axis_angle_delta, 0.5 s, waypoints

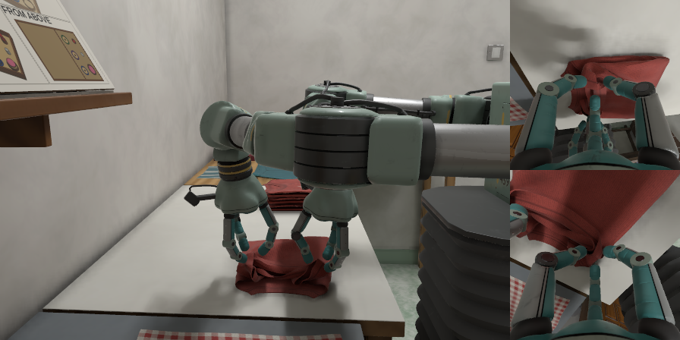R 417 -25 52, 13 -13 -98, -99 -6 -12, 30, tips 0 -23 147, 20 11 147, -20 11 147. L 552 -29 63, -12 -14 -98, 53 -84 6, 30, tips 0 23 146, 20 -11 146, -20 -12 146. Base. Camera 441 736 368, 12 -97 -20, -99 -12 -2

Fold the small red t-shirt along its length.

right position: 0.1 -0.3 -1.5; gripper: 3.0; thumb: 0.0 0.0 0.0; index: 0.0 0.0 0.0; middle: 0.0 0.0 0.0
left position: 0.0 -0.2 -1.1; rotation: -0.92 -0.32 0.22 0.1; index: 0.0 0.0 0.0; middle: 0.0 0.0 0.0
